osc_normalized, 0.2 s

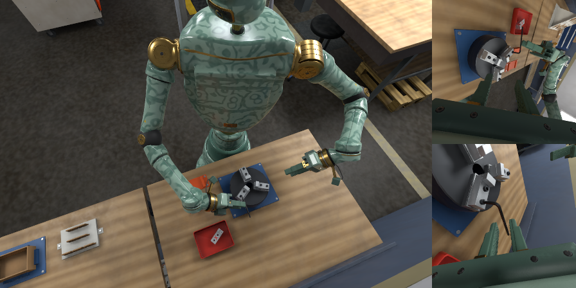R 473 53 140, -6 86 -50, -8 50 86, 21. L 352 240 224, 20 -74 -64, 17 -62 77, 42. Base. Camera 649 -25 1029, -45 -4 -89, -6 100 -1

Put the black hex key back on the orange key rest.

[-0.002, 0.054, -0.032, 0.000, 0.006, 0.014, 0.62, 0.000, 0.000, 0.000, 0.000, 0.000, 0.000, 0.24, 0.000, 0.000, 0.000]
